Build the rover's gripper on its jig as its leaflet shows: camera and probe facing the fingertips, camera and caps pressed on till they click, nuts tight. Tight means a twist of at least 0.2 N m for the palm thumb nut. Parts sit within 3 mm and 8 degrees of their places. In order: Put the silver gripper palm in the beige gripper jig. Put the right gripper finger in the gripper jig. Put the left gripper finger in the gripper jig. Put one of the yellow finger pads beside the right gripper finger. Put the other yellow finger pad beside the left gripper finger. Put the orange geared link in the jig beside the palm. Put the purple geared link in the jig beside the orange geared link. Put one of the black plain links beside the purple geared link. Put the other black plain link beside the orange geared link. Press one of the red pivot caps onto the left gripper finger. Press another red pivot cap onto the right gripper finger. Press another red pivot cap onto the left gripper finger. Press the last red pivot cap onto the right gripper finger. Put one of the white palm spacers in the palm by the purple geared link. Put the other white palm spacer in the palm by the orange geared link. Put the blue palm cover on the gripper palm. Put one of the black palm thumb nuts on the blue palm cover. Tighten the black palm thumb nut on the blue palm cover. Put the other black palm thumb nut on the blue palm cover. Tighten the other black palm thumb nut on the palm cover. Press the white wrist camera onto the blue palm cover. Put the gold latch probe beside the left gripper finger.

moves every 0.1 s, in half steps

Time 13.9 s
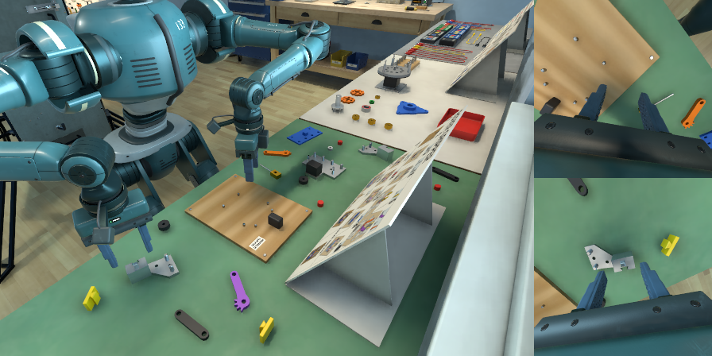C538 R430619341499600499416499445054e357552335 L489620409500600499510501600052e531553471

L612500538500428500500
L612500538500430500500
L610500538500430500500
L605500535502432500500
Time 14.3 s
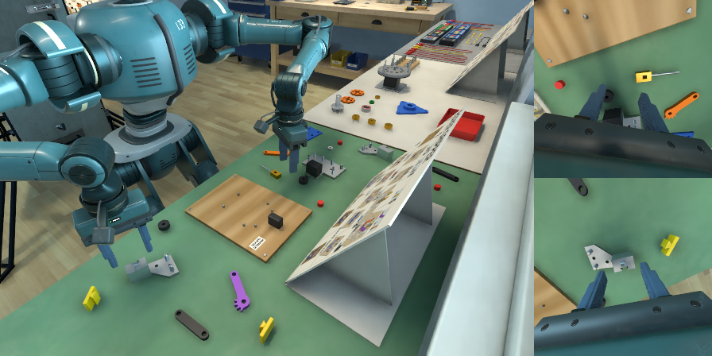C538 R430619341499600499416499445054e357552335 L514620417500600499458501591052e535553489

L590500529502444500500
L569498523500456498500
L542498515500472498500
L521500507500486498500
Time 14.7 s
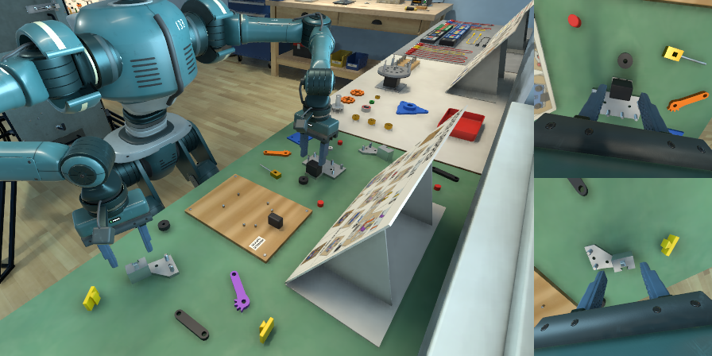C538 R430619341499600499416499446054e357552335 L529620422500600500430501571052e535554497

L508500502
L502500500
hold
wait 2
L500504502
